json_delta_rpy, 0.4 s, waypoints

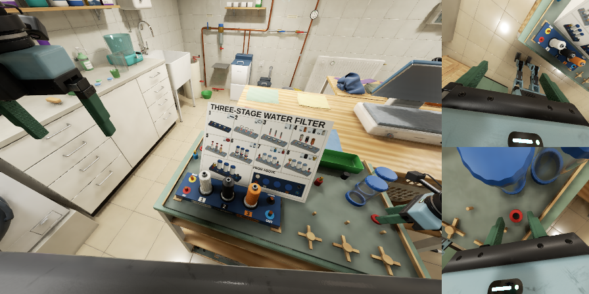R 357 -517 906, 22 13 -97, 51 -86 0, 48. L 343 277 1232, 0 0 -100, 11 -99 0, 110. Base. Head 3 45. Camera 151 4 1394, 71 4 -71, 5 -100 0

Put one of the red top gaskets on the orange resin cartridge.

{"right": {"position": {"x": -1.1, "y": 1.0, "z": -27.6}, "rotation": {"roll": 0.0, "pitch": -0.4, "yaw": 0.5}}, "left": {"position": {"x": 0.0, "y": -0.3, "z": -0.3}}, "base": {"forward": -0.3, "left": -0.1, "turn_left": 0.0}}
